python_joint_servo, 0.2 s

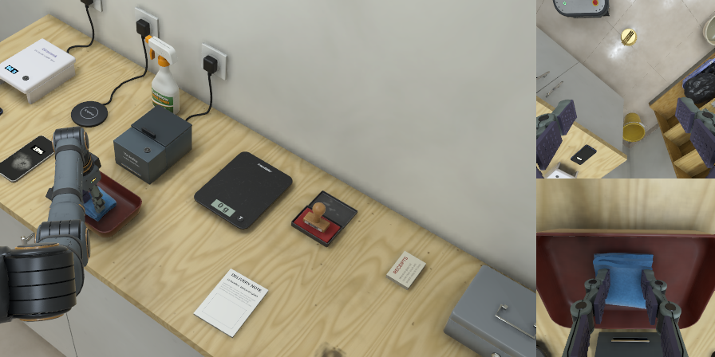R joints 41 0 45 -6 -80 46, 633 -237 37, 10 -10 -99, 71 70 0, 36. L joints -1 134 119 129 -69 22, 402 338 398, 0 0 -100, 0 100 0, 106. Torso joints 899. Camera -559 -385 1431, 65 -16 -74, -15 -99 7
right.servo_j([0.719, -0.001, 0.781, -0.099, -1.398, 0.806])
right.gripper.move(0.036)
left.servo_j([-0.026, 2.334, 2.080, 2.255, -1.202, 0.388])
left.gripper.move(0.106)
torso.move(0.899)

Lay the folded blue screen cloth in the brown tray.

right.servo_j([0.719, -0.003, 0.841, -0.099, -1.471, 0.800])
right.gripper.move(0.068)
left.servo_j([-0.025, 2.334, 2.080, 2.255, -1.203, 0.388])
